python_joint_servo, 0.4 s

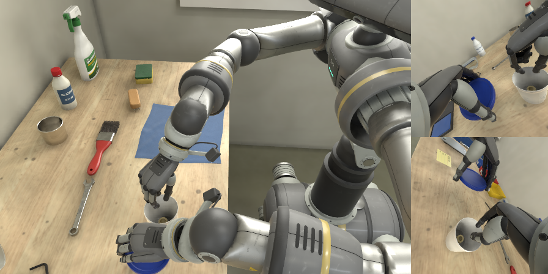R joints 106 -21 -91 54 -108 54 -150, 599 326 117, 3 3 -100, 64 77 4, 6, tips 13 26 105, 13 52 106, 6 37 62, -8 34 55, -18 33 50. L joints -31 93 46 100 95 -42 10, 599 441 144, 15 -20 -97, -99 5 -16, 77, tips 12 6 104, 17 -83 106, 3 -83 106, -11 -83 103, -24 -79 90. Torso joints 216. Camera 483 703 696, 4 -71 -70, -100 -6 1
right.servo_j([1.845, -0.361, -1.581, 0.939, -1.891, 0.951, -2.610])
right.gripper.move(0.006)
right.move_thumb(0.013, 0.026, 0.105)
right.move_index(0.013, 0.052, 0.106)
right.move_middle(0.006, 0.037, 0.062)
right.move_ring(-0.008, 0.034, 0.055)
right.move_little(-0.018, 0.033, 0.050)
left.servo_j([-0.546, 1.620, 0.806, 1.742, 1.657, -0.727, 0.180])
left.gripper.move(0.077)
left.move_thumb(0.012, 0.006, 0.104)
left.move_index(0.017, -0.083, 0.106)
left.move_middle(0.003, -0.083, 0.106)
left.move_ring(-0.011, -0.083, 0.103)
left.move_little(-0.024, -0.079, 0.090)
torso.move(0.216)

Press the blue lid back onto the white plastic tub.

right.servo_j([1.891, -0.101, -1.552, 1.350, -1.942, 1.037, -2.455])
right.gripper.move(0.005)
right.move_index(0.013, 0.052, 0.105)
right.move_middle(0.005, 0.037, 0.062)
right.move_little(-0.018, 0.032, 0.049)
left.servo_j([-0.548, 1.633, 0.785, 1.835, 1.542, -0.699, 0.336])
left.gripper.move(0.062)
left.move_thumb(0.007, -0.028, 0.105)
left.move_index(0.016, -0.072, 0.107)
left.move_middle(0.004, -0.066, 0.106)
left.move_ring(-0.009, -0.072, 0.104)
left.move_little(-0.021, -0.076, 0.091)
